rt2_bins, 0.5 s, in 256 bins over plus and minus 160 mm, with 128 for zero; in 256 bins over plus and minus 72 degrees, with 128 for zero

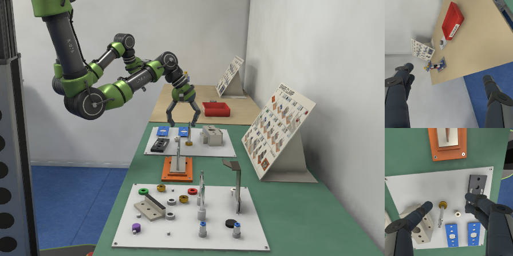R 518 -31 918, 0 0 -100, -97 26 0, 61, tips 0 -40 146, 12 38 147, -12 38 147. L 468 491 1025, 71 50 -50, -41 -28 -87, 126, tips 0 75 145, 12 -74 147, -12 -74 147. Base. Camera 189 -1301 1282, 27 92 -28, 96 -27 4

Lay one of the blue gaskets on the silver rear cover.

0 156 218 140 128 128 128 130 128 128 128 128 128 128 128 128 128 128 128 128 128 128 128 0 128 128 128 128 128 128 128 128 128 128 128 128
